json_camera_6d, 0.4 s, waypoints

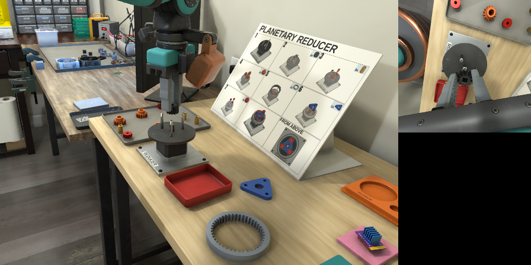R -60 -64 725, -5 90 43, 49 -36 79, 26. Camera 394, 5 -90 -43
{"arm": {"position": [-0.060, -0.064, 0.725], "rotation": [-0.869, -0.253, 0.426, 0.493, -0.355, 0.794], "gripper": 0.026}}

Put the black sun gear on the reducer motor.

{"arm": {"position": [-0.062, -0.054, 0.731], "rotation": [-0.869, -0.254, 0.426, 0.493, -0.354, 0.795], "gripper": 0.000}}
